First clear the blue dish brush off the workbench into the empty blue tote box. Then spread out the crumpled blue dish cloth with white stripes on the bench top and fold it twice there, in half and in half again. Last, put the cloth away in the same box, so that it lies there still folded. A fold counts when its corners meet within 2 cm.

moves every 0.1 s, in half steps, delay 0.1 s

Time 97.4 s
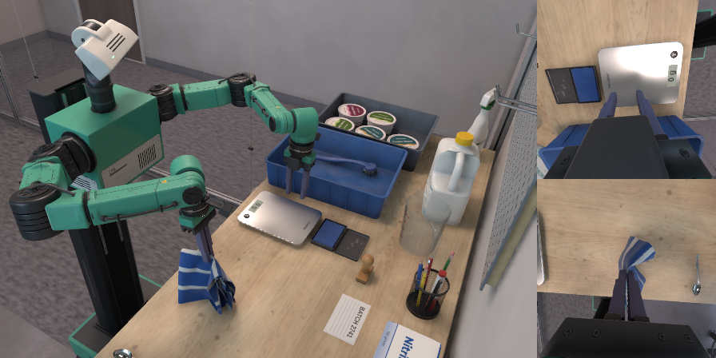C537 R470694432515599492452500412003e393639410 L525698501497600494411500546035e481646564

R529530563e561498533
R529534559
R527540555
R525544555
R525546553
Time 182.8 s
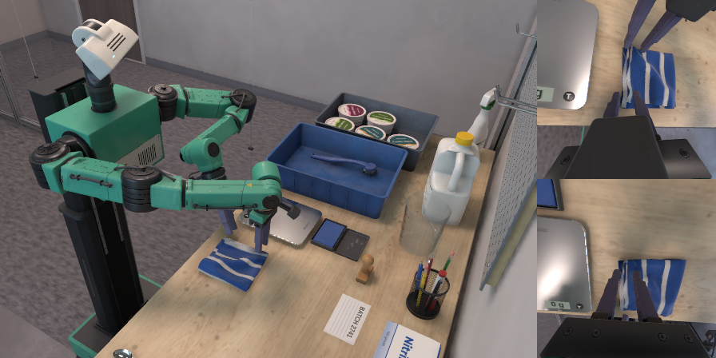C537 R501714463497600501452499412024e431652445 L480713478530587461470470410024e479665573

R486468494 L494472504524526501500e510460480
R488472494500500500500 L494476504520520502500
R490482496 L494484502514514500500
R492490498 L496492500508508500500
hold
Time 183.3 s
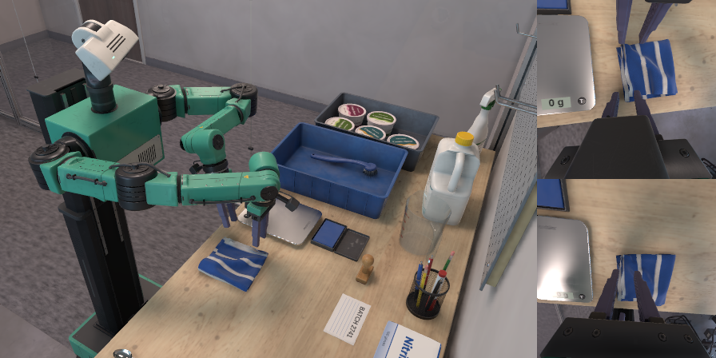C537 R500707462497600502452500412027e430648442 L479707479524593471453485413027e481657568

hold
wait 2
R492502498
R490502496 L498502498
hold
hold
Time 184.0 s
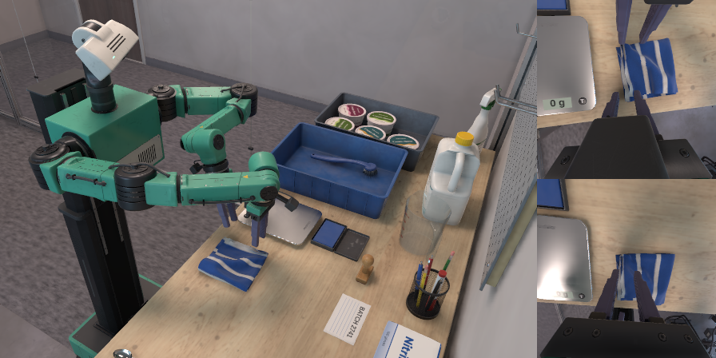C537 R499707462497600502452500412027e430648442 L479707478523593472452486413027e481656567

R494502500 L498500498
hold
L498502498
R490506492 L496504494500506498500
R486512484 L496508488500514496493
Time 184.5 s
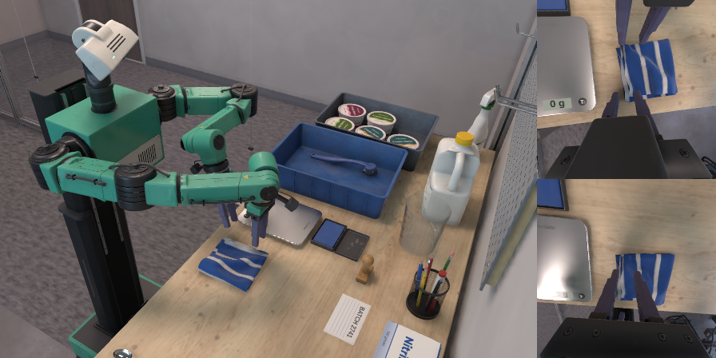C537 R499707462497600502452500412027e430648442 L479707478523593472452486413027e481656567

R481524470 L497516476502530492500
R477532456 L499524466502544488486
R475536451 L499526460502550488500
R473538451 L499526460502552488495
R473538451 L499526462502552488500
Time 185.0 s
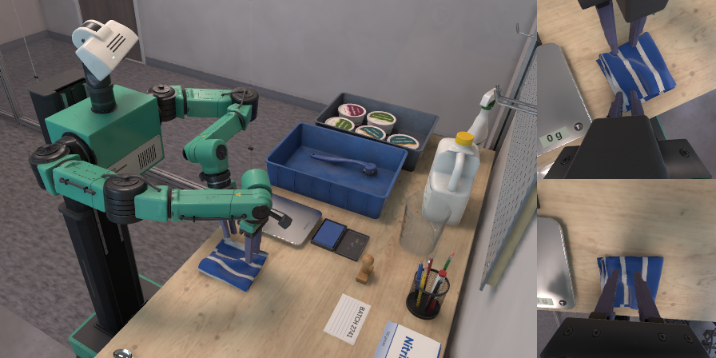C537 R495713453497600502452500412027e426650434 L480712471521592467427491432013e482658564

R475536455e492510484 L497526464502548488500e502504488
R481536466 L495530474500536490500e500506490
R486534478 L496532488500524494500e500506498
R490524490 L496534498
R494510498 L496530504
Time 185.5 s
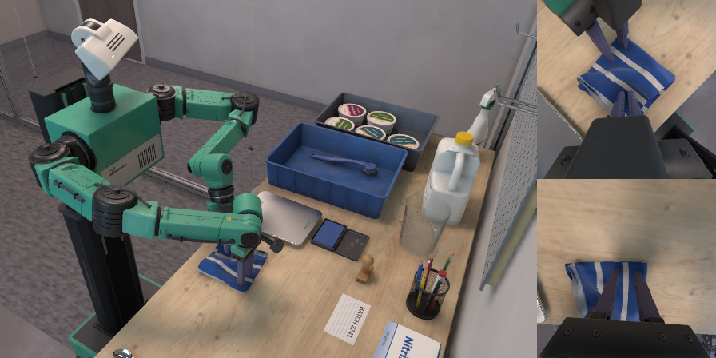C537 R491724443497600502452500412027e421653427 L480720464514591461406500465005e482660560

R496506498 L492518510
R496506498 L490508516
L490502520500500500497
L490500520
L490494516
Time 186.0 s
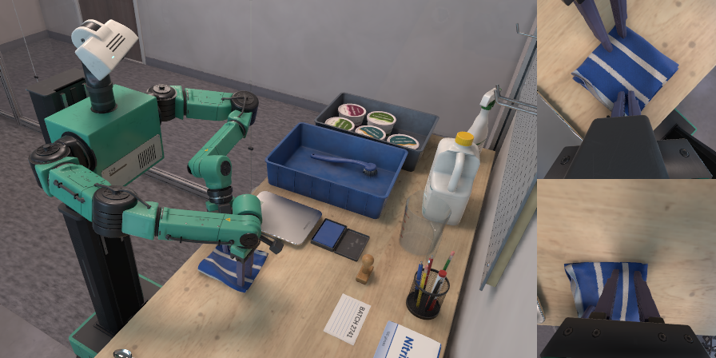C537 R491724443497600502452500412027e421653427 L478723468514591460406500465000e481662563

R494504498 L492482512502500500511
R494486496 L498466510504502500500
R492464494 L504456510506506502523
R492442496 L506448512508508504500
R490432496 L506448514510508504504
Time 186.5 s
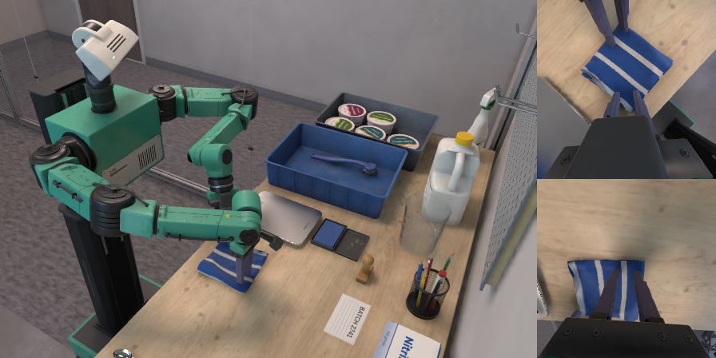C537 R490719442497600502452500412027e421652426 L478715471512592463405500468023e481659567

R490446496 L504462510508506502500
R492468496 L502478506506504502500
R494486498 L502492502
L500498498
hold
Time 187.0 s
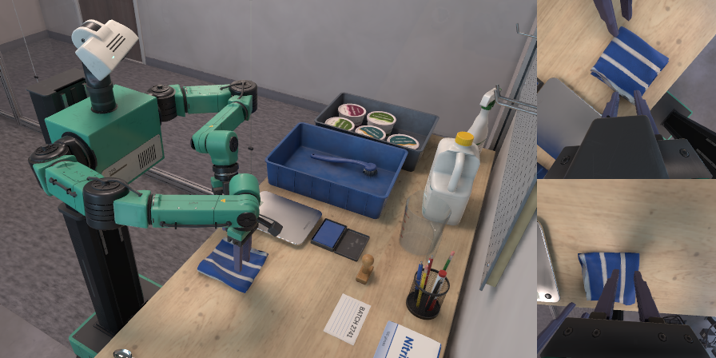C537 R489708441497600502452500412027e419646425 L480707473509594467404499472027e481654567

hold
R490500494 L498502498504504500500
R484496486 L500504494508508500503
R473490473 L506504486514514500500
R465486463 L510504482522520502504
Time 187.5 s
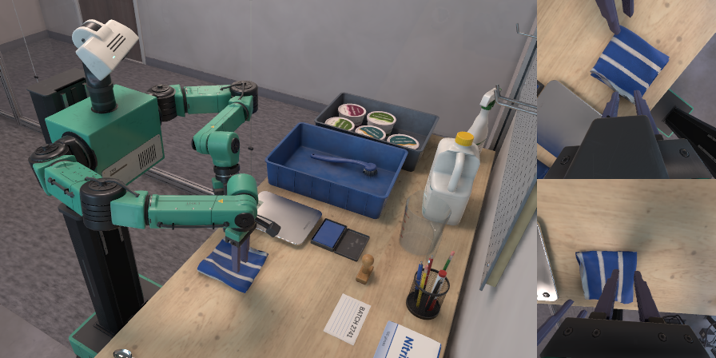C537 R488707440497600502452500412027e418646424 L481707473508595471403500476027e482653565

R459484457 L512504482524524503500
R457484457 L512504482524524503500
R457482461 L512504482524524501500e497482434
R455482463 L512504482524524501505e493484432
R447482463 L516504478518526502500
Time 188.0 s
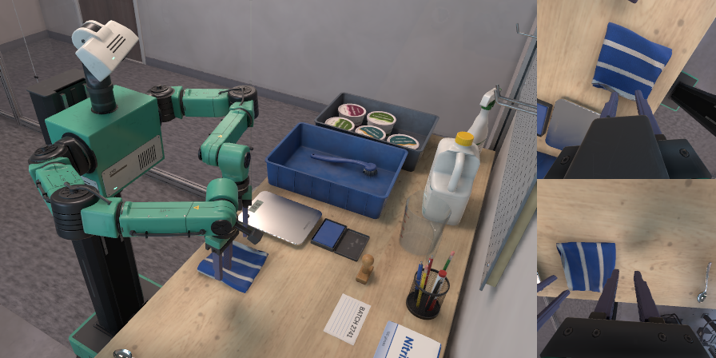C537 R479703430497600502452500412027e408644416 L484708468501599490400501496031e482650549

R435480461 L519508470512528502500
R421478462 L525510463508530504500
R411478462e429492473 L529512459504530504505
R405478464e428490480 L533514455500532502500
R409478468e432498485 L533514457498530502500
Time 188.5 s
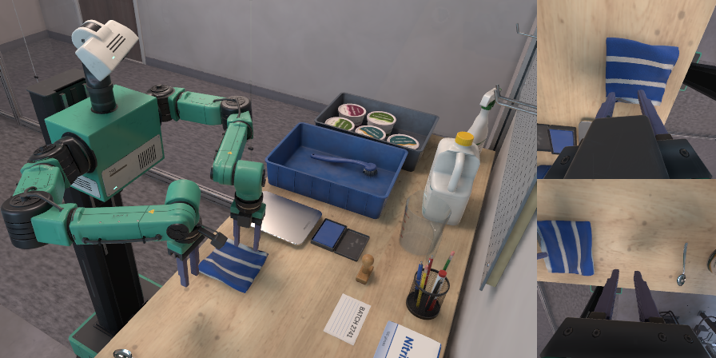C537 R461697420498600501452500412027e389642407 L491710459496600502403496523041e478650532

R432484477 L523510469498522502500
R458492485 L514506484498514500500
R480498492 L506504494
hold
hold
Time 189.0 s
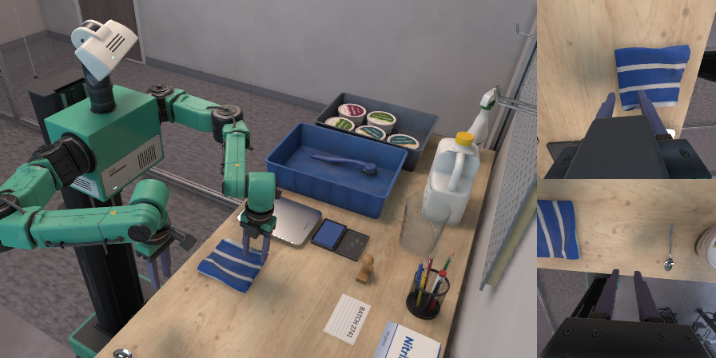C537 R446693414497600502452500412027e375643405 L497712452494600502409493540041e473652521

R496502500
hold
hold
R498502500
R500502500 L494500502
hold
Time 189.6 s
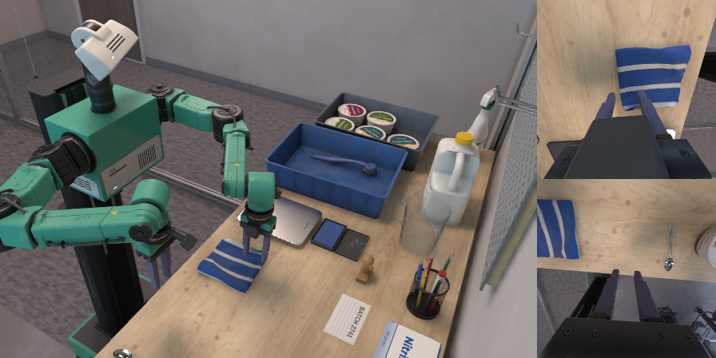C537 R446693414497600502452500412027e375643405 L497712452494600502408494540041e473652521

hold
hold
L494514500
L492530496
L490548494
L492556494
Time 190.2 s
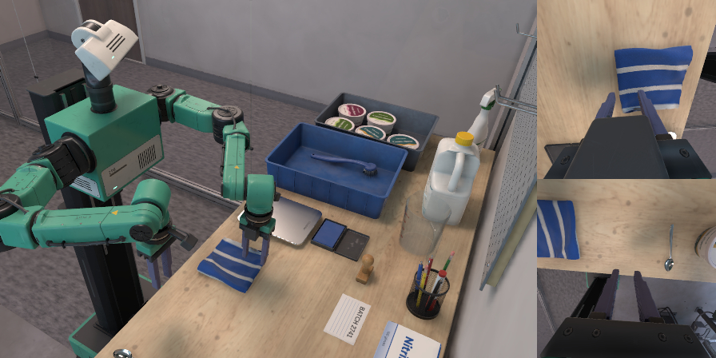C537 R446693415497600502452500412027e376643405 L496715452494600502408494540041e473653521

L492548496
L492532500500500500493
L492514502
L490506504502500502488
L490506504
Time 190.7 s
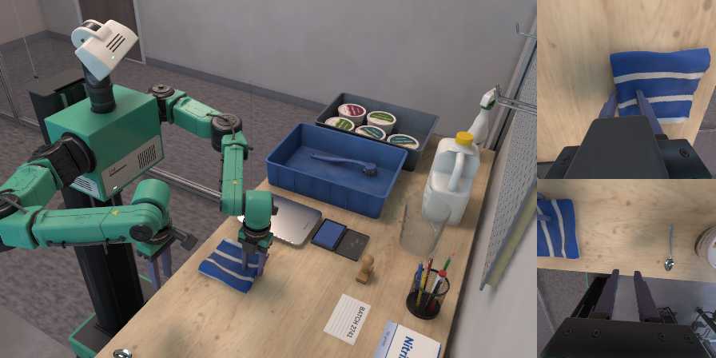C537 R446693415497600502452500412027e376643405 L495724451494600502408494540034e472658519

L490506504502500502491
L490506504502500504500
L490508504500500504495
L490506504
L490506504502500502497
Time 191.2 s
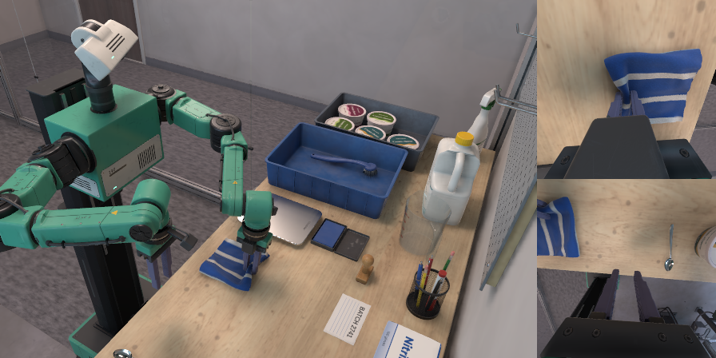C537 R446693414497600502452500412027e376643405 L494724451491600503409491540014e472658519

L490508504
hold
L494506504500500500494
L494508504500500500494
hold
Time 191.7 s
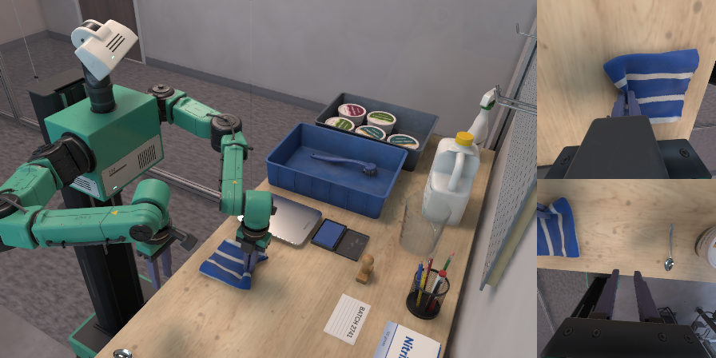C537 R446693414497600502452500412027e376643405 L493724452491599504409490540005e472658519

hold
hold
L494508504502500502490
hold
L494508502
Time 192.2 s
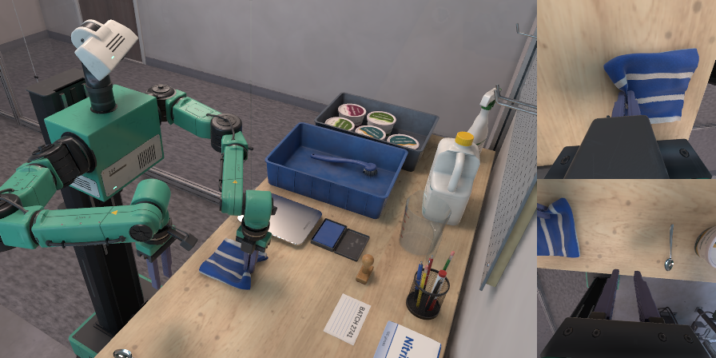C537 R446693414497600502452500412027e376643405 L493724452490599504409489540004e472658519

L494504502500500498500
L492490504498500494500
L490472506496500490500
L488458504496500488500e515472524
L488458504496500488500e510474516
